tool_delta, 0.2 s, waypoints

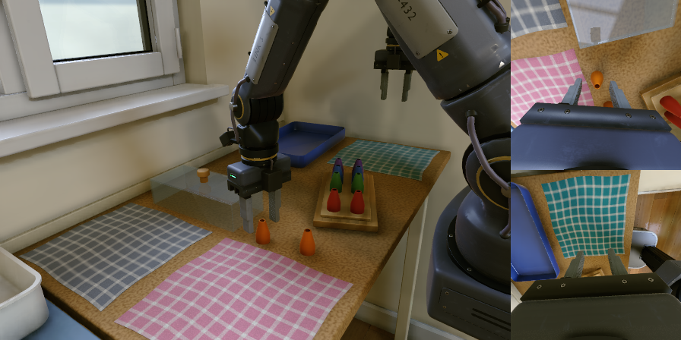R 373 205 1016, 0 100 0, 82 0 -57, 45. L -3 349 612, 0 100 0, 80 0 60, 51. Base. Camera 397, -2 37 93, 100 4 0

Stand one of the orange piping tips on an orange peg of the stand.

R500500500 L500502525500500500496
